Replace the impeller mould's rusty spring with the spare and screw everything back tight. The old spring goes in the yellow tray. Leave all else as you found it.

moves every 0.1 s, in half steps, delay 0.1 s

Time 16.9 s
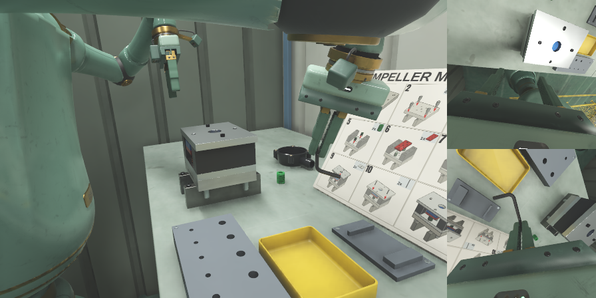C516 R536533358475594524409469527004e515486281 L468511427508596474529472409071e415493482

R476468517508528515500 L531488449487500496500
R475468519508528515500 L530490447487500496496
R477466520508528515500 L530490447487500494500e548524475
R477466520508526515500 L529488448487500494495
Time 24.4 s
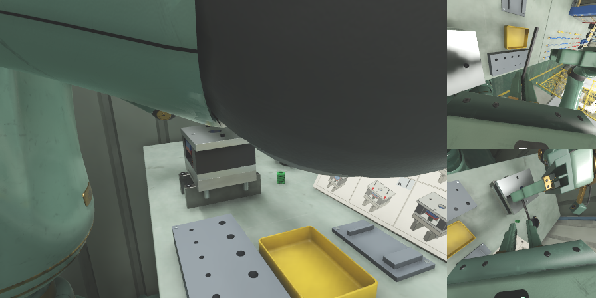C516 R517498365478571567500431572021e510495268 L503507370515573434508432427005e457518442

R495496484494520519500 L491500514508522494500
R493498483493520521500 L493502515509522492500
R493500483493522521500 L493502515509522492500e505492504
R493502483493524521500 L493502515509524492500
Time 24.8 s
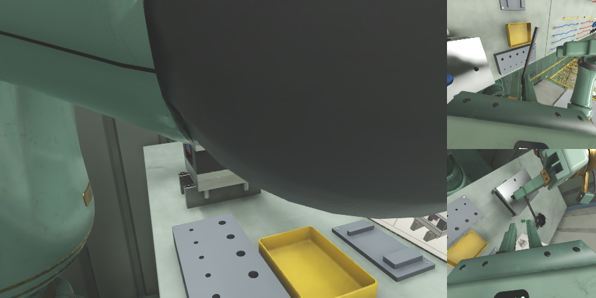C516 R516497362478570568522436574021e509495266 L501507373508576436492437423005e457515444

R494504486493524523500 L491502514509526492500
R494502487493522523500 L491504514511526493500
R492504487493522523500 L493504515511526493500
R492506487493524523500 L493506515509528490500
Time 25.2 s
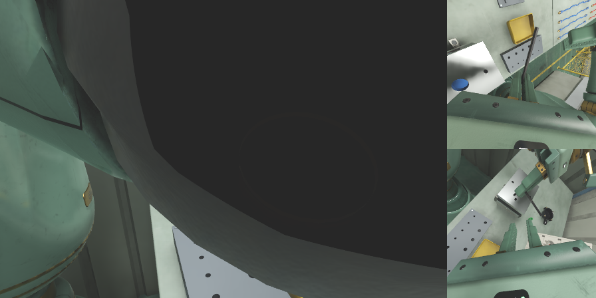C516 R515498358478570568545446571021e507497263 L500508377501581441474443422005e459512445

R491506489493524523500 L494508513509528490500
R491506489491524522500 L494506513511530491500
R491508489491522522500 L494506513511530491500e507476511
R492508491493522523500 L494506511511528491500e504474514
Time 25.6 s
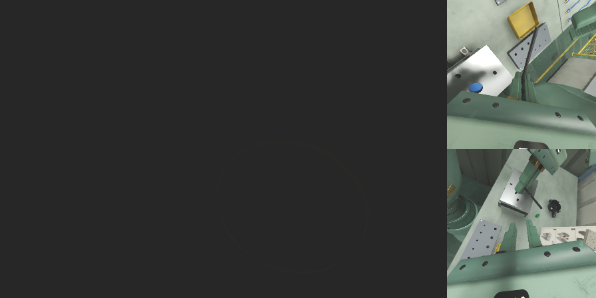C516 R514499356479571568566460563021e506499260 L498510380495585448453451426005e460508447

R494510494493522521500 L494508511509530490500e503472516
R492510493494522519500 L494508511510530488500
R492510493494520519500 L496510511512530489500e505474512
R493508496494520519500 L495512509511530491500e505470512
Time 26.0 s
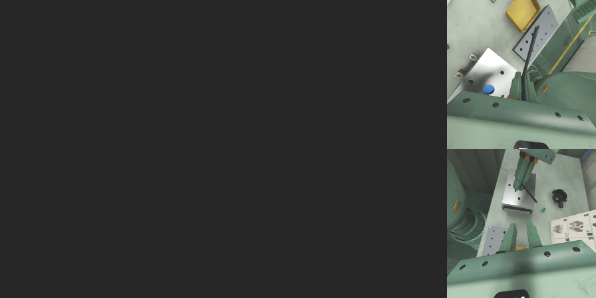C516 R512502354479571568581475552021e504501259 L497512382490589456434461436005e461503449

R493508496495518517500 L497512510511530491500
R492508498495516517500 L497512510511530491500e504478506
R492510498495516515500 L496512507511528491500e504476506
R494508498496514513500 L498512506509528490500
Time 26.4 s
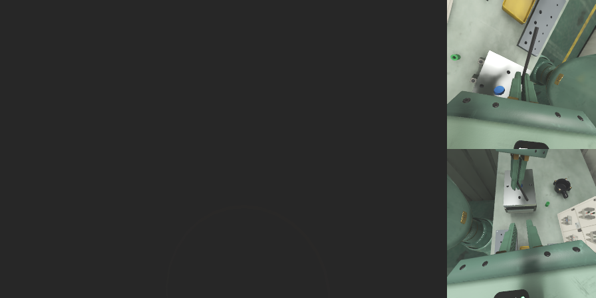C516 R511504353478570568591489541021e503503258 L497515384488593467418471450005e462497451

R494508500496512511500 L499512504509530490500e504488499
R496506501497510510500 L499514504509528490500
R496504501498508508500 L499514504509526490500e505490497
L499514504509526490500
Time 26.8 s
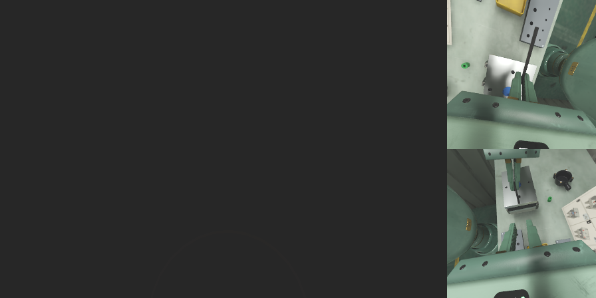C516 R510506353478570568595498532021e502504257 L497518385488596476407481468005e463495451

L499512502509526490500e505486497
L500512500509526492500
L499512502509524492500
L501512503509522492500e506498496
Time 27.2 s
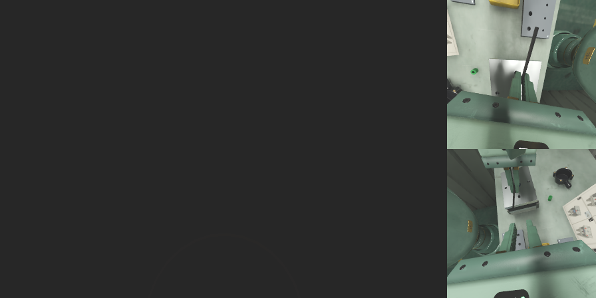C516 R509506353478570568595500530021e501505257 L497521386491599485402489486005e464493450

L502512501509520492500e505492497
L500510500506520494500
L498510499506520494500
L498510499506518494500
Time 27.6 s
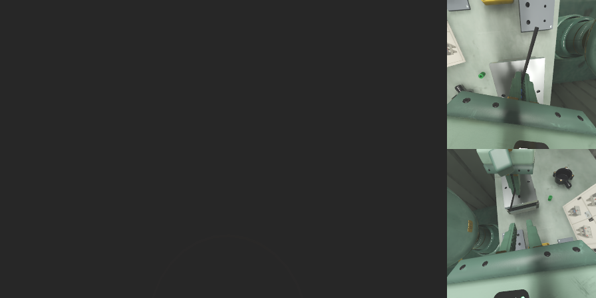C516 R509506353478570568595500530021e502505257 L497524386495600493400495504005e465493449

R500500500 L500508500506516494500e503494499
L500504500506514496500
L500502500505512497500
L500502500503510497500
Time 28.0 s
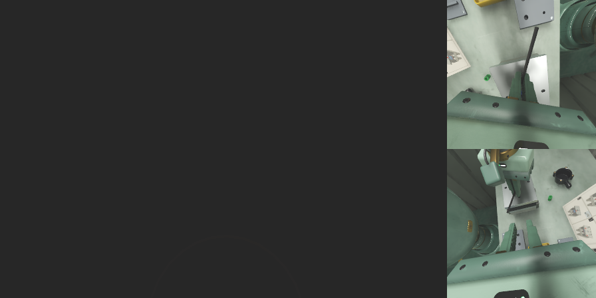C516 R509506353478570568595500530021e501505257 L497526386498600498401499516005e466492448

L499500502503508497500
L499500502503506499500
hold
L498498499
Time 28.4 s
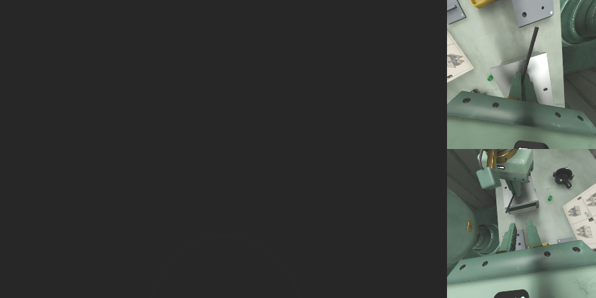C516 R509506353478570568595500530021e501505257 L497526386500600500402500521005e466492448

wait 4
L500500500
L500502500500498500500
L500504500
L499504502500498500500
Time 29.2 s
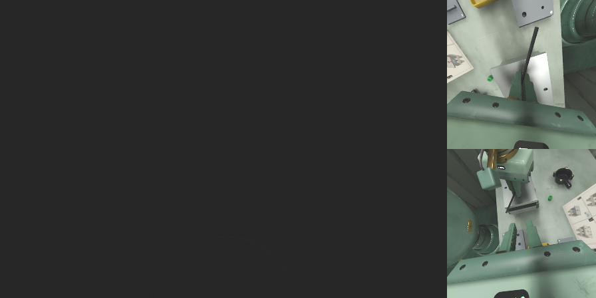C516 R509506353478570568595500530021e501505257 L497526386500600500402500520005e466492448

L499504502500496500500
hold
L500500500
L500500500
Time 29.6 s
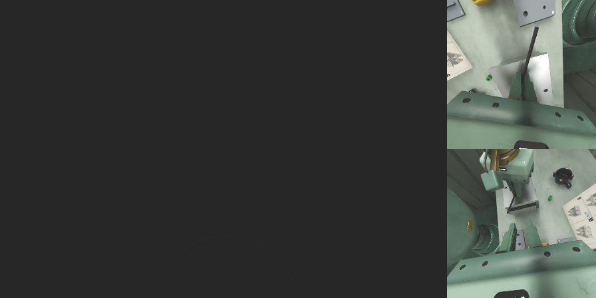C516 R509506353478570568595500530021e501505257 L498527387500600500402499518005e466492448

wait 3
L498500499
hold
L500502500
L500502500
hold
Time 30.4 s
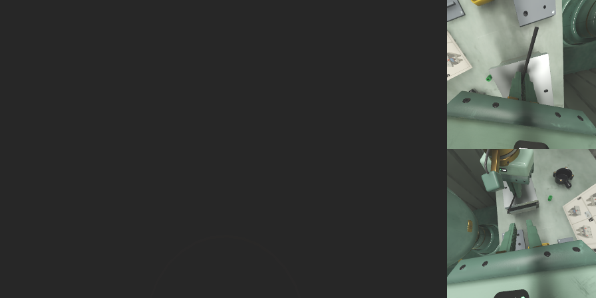C516 R509506353478570568595500530021e501505257 L498528387499600500402499518005e465493448

L500502500
hold
L500504500
hold
L500502500
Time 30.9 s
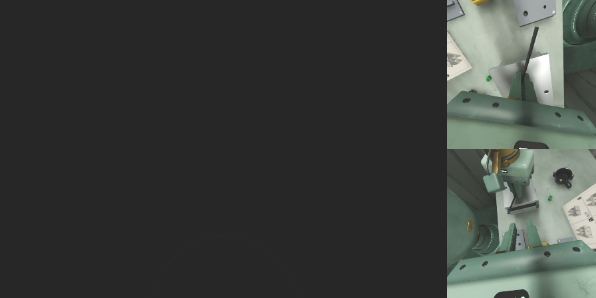C516 R509506353478570568595500530021e501505257 L498528387499600500402499518005e465493448

hold
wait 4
L500502500499492497500
L500502500499484497500
L500502500500482500500
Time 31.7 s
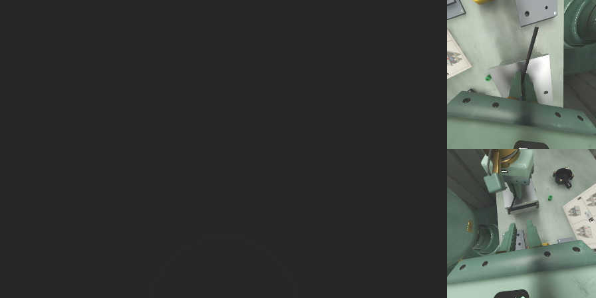C516 R509506353478570568595500530021e501505257 L498528387501600500401501514005e465493448

L500502500499482502500
L500502500500482500500
L500500500500480500500
L500502500500480500500
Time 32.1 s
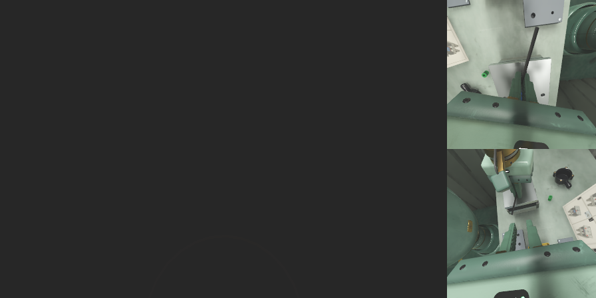C516 R509506353478570568595500530021e501505257 L498528387500600500400500501005e465492449

L500502500500482500500
hold
L500502500500496500500
hold
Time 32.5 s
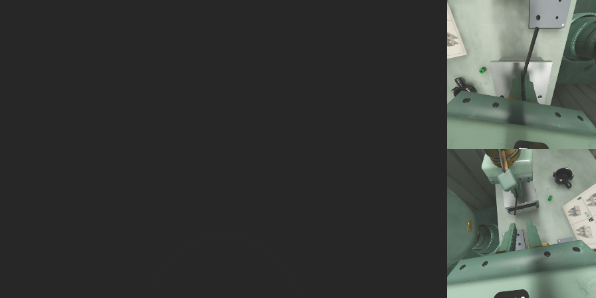C516 R509506353478570568595500530021e501505257 L498528387500600500400500491005e465491449

hold
L500502500500490500500
L500502500500482500500
L500502500500478500500
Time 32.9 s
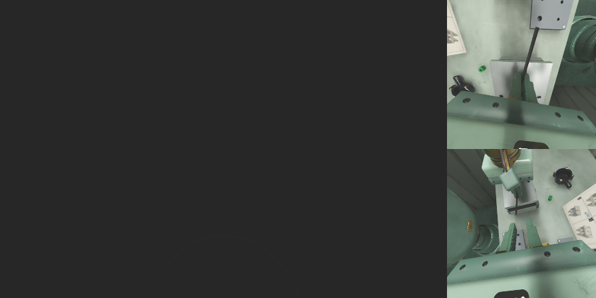C516 R509506353478570568595500530021e501505257 L498528387500600500401500486005e465490449

L500502500500478500500
L500502500500478500500
L500502500499478502500
L500502500499478502500
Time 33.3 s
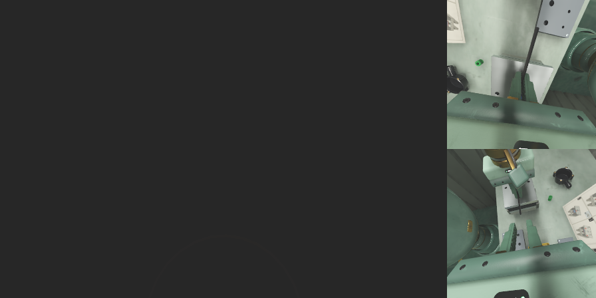C516 R509506353478570568595500530021e501505257 L498528387500600500405500470005e466488450

L500502500500478500500
L500502500500478500500
L500502500500478500500e500500500
L500502500500486500500
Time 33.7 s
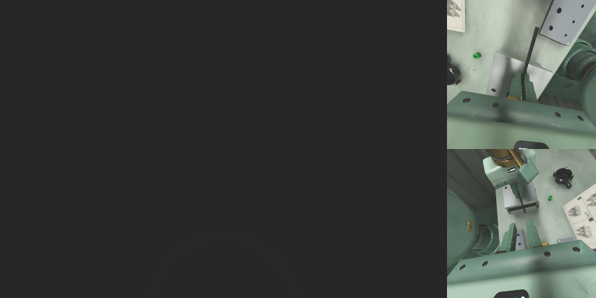C516 R509506353478570568595500530021e501505257 L499528387500600500412500453005e466486450

hold
hold
L500502500500488500500
L500502500500476500500
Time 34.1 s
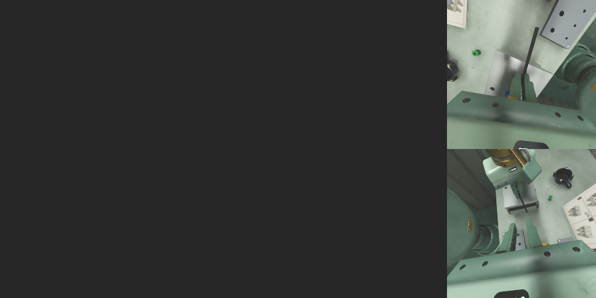C516 R509506353478570568595500530021e501505257 L499528387500600500413500450005e466486450

L500502500500472500500
L500502500500470500500
L500502500500470500500
L500502500500472500500
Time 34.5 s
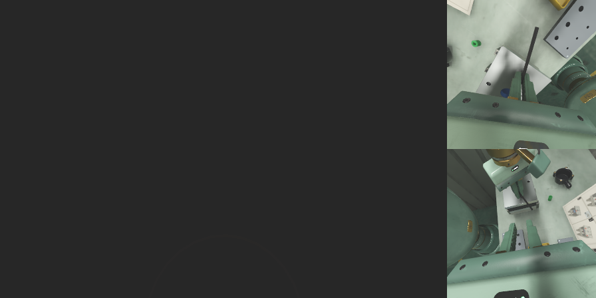C516 R509506353478570568595500530021e502505258 L499528387500600500428500430005e466483451

L500502500500472500500
L500502500500472500500e500498500
L500502500500472500500
L500502500500470500500
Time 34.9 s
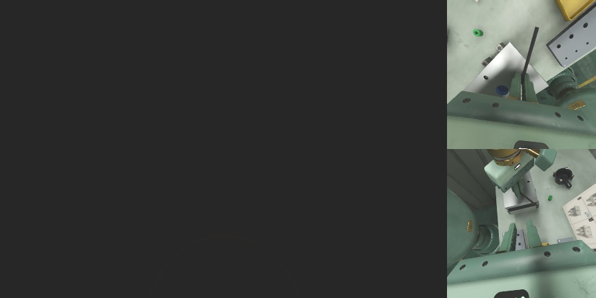C516 R509506353478570568595500530021e501505257 L499528387500600500442500419005e466482451

L498502499500470500500
L498502499500472500500
L498502499498472499500
L498502499497470501500
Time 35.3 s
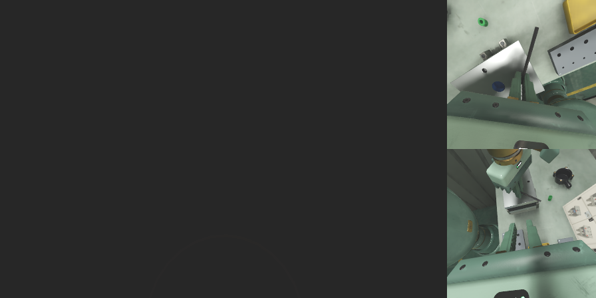C516 R509506353478570568595500530021e501505257 L499528388500600501461501408005e466479451

L498502499499472502500
L498502499500474500500
L498502499500482500500
hold
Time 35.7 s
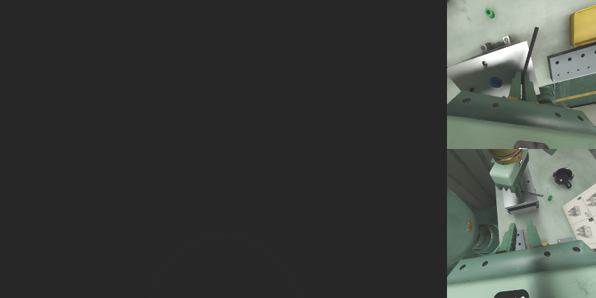C516 R509506353478570568595500530021e501505257 L499528388500600500480500402005e466477452

hold
L498502499500486500500e499506502
L498504499500472500500
L497502501500466500500
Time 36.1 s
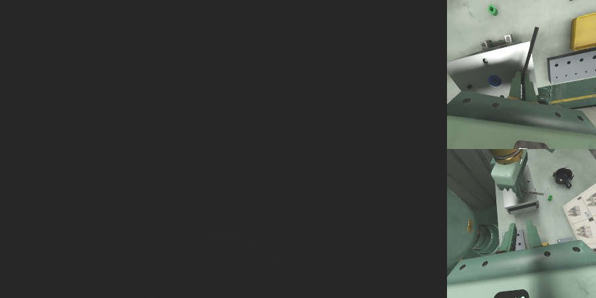C516 R509506353478570568595500530021e502505257 L499528388500600501489501401005e466477452

L497502501498466499500
L497502501497466501500
L498502499499464502500
L496502499502466501500
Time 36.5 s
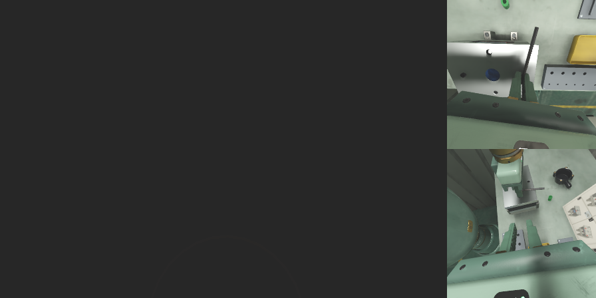C516 R509506353478570568595500530021e502505258 L499528389500600500519500402005e465473453

L496504499500466500500
L498502499500466500500
L498502499499466502500
L498502499499466502500
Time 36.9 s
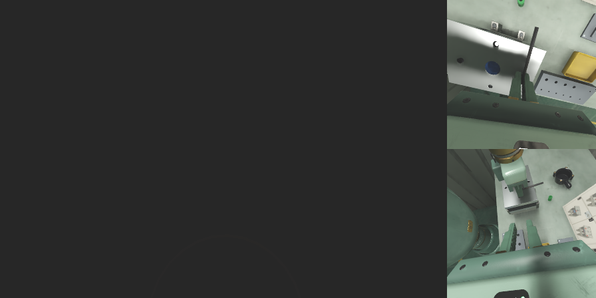C516 R509506353478570568595500530021e502505258 L499528389500600501543501410005e465470452

L497502501498464499500e497498503
L498502499498464499500
L498502499500466500500
L498502499500466500500
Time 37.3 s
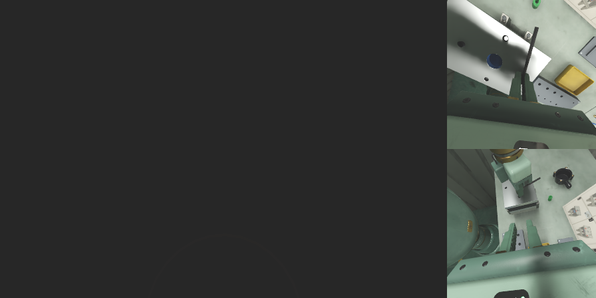C516 R509506353478570568595500530021e501505257 L499528390500600500565500424005e465468453

L498502499500466500500
L496502499500466500500
L496502499500466500500
L498502499500466500500
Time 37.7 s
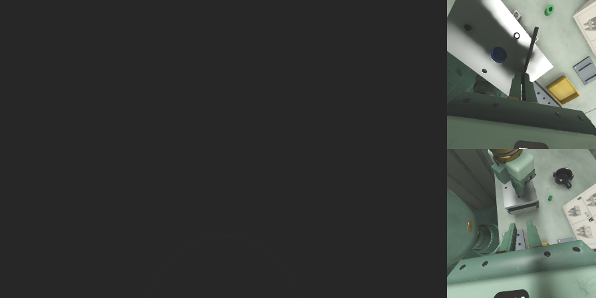C516 R509506353478570568595500530021e501505257 L499528390500600500580500441005e464466453

L498502499500470500500
L499502497500490500500
L499500497500508500500
L499494497500510500500
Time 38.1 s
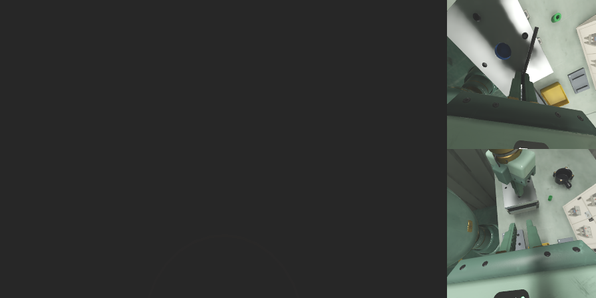C516 R509506353478570568595500530021e501505257 L498528390500600501588500452005e464464453

L499488497
L498482499498502499500
L498482499e497498503
L498486499
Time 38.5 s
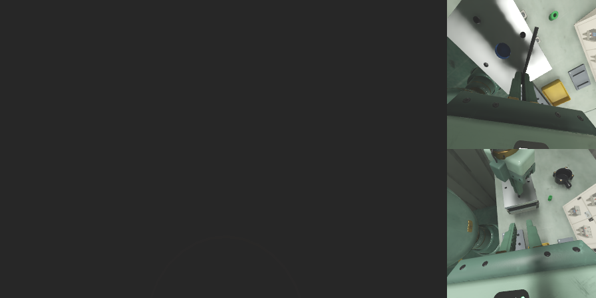C516 R509506353478570568595500530021e502505257 L498526390500600500586500449005e464463453

hold
L500496500
hold
hold
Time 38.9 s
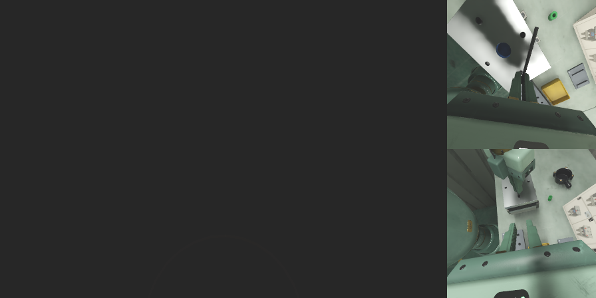C516 R509506353478570568595500530021e501505257 L498524390500600500586500449005e464462453

hold
L497500501500504500500
L497500501500510500500
L497498503500512500500
L496496505500514500500
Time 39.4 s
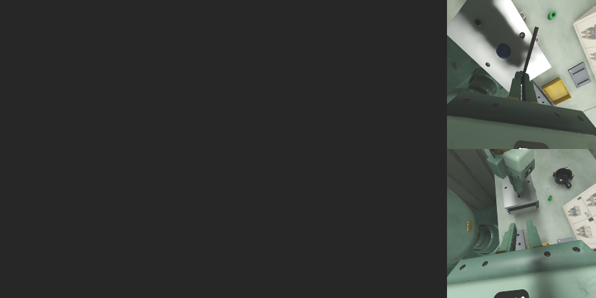C516 R509506353478570568595500530021e501505257 L498524390500600500584500446005e463463453

L496496505500516500500
L496496505502518501500
L498498508502520501500
L498498508500522500500
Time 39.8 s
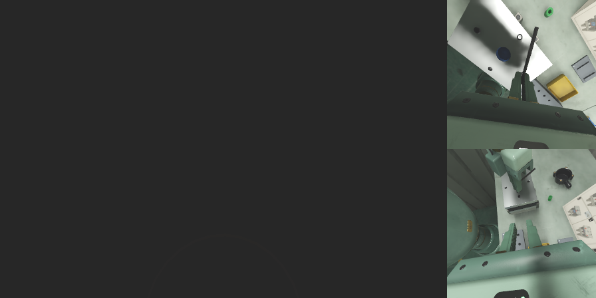C516 R509506353478570568595500530021e501505257 L498524391500600500577500436005e463463454

L497498510500524500500
L495496509500524500500
L495496509500526500500
L495498509500528500500
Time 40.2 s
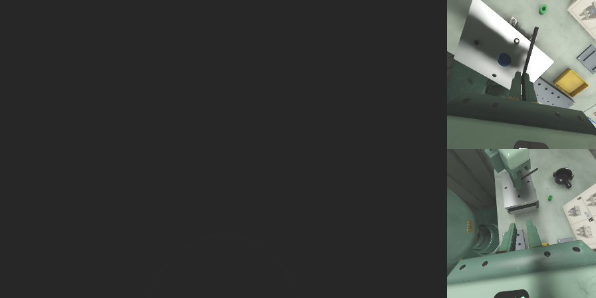C516 R509506353478570568595500530021e501505257 L497523393500600500564500424005e462465456

L495498509500528500500
L495496509500528500500e495516509
L495496509500530500500
L494498511500532500500
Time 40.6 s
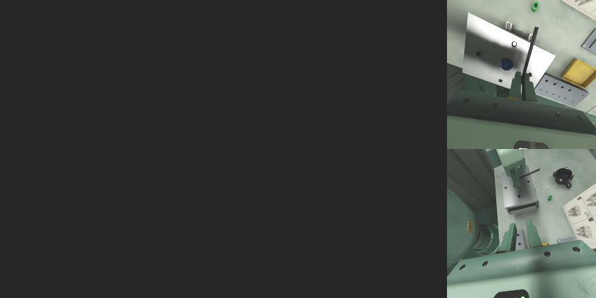C516 R509506353478570568595500530021e501505257 L496523395500600500546500411005e460467458

L494498511500534500500
L493498510502534501500
L494498513502534501500
L494498513500534500500
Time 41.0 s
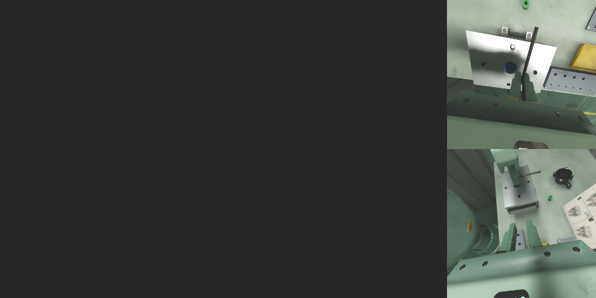C516 R509506353478570568595500530021e502505258 L495523397500600500522500403005e459470460

L494498513500536500500
L494498513500536500500
L494500513500536500500
L493500510500538500500e493520508
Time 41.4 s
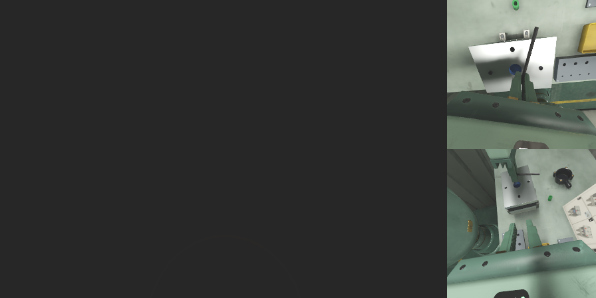C516 R509506353478570568595500530021e502505258 L494522400500600500495500400005e457472462

L493500510500538500500
L494500513500536500500
L496500513502536501500
L494500513502538501500
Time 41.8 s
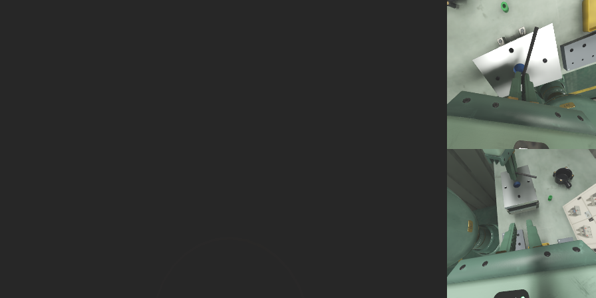C516 R510506353478570568595500530021e502505258 L493522403500600500467500406005e455476464

L496500513500538500500
L494500513500536500500
L494502513500536500500e490520505
L494502511500536500500
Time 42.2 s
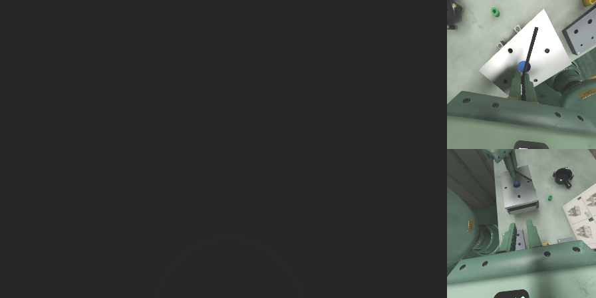C516 R509506353478570568595500530021e502505258 L492523406500600500442500419005e453478466

L494502511500536500500
L494502511500536500500
L494500511500534500500
L494500511500534500500
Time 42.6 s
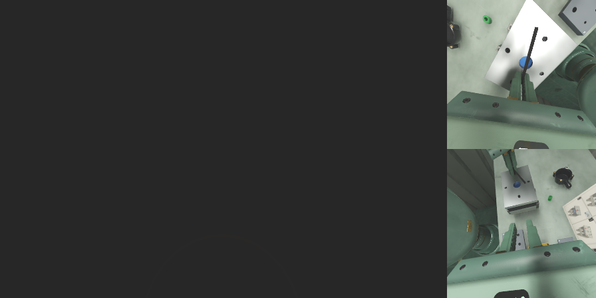C516 R509506353478570568595500530021e501505257 L491523408500600500421500438005e451482467

L496500511500534500500
L496502511500532500500
L496502511500530500500e492520504
L494502511500530500500
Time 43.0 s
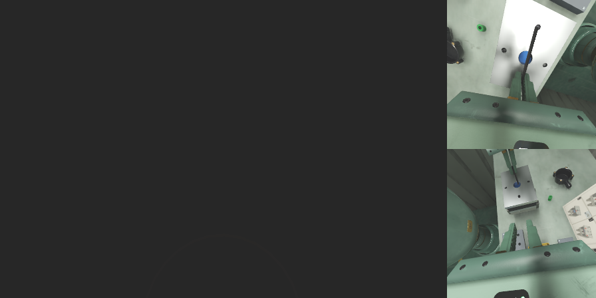C516 R509506353478570568595500530021e501505257 L490524411500600500408500461005e449484468

L494502511502530501500
L495502509503528499500
L495502509500526500500
L495502509500524500500
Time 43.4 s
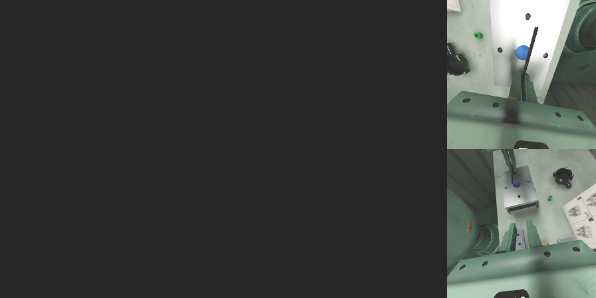C516 R509506353478570568595500530021e502505257 L489524413500600500402500482005e448488469

L495502509500522500500
L496502507500522500500
L496502507500522500500
L496502505500518500500
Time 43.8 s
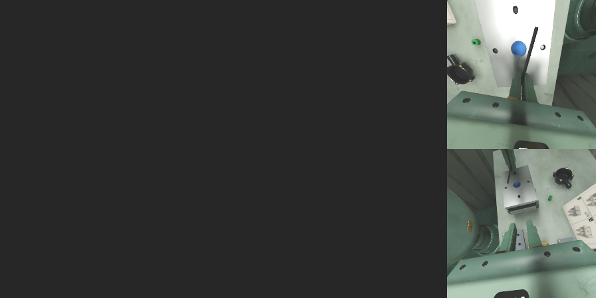C516 R509506353478570568595500530021e502505258 L488525415500600500400500500005e446490470

L496500505500516500500
L496500505500516500500
L497502503500514500500
L497502501500510500500
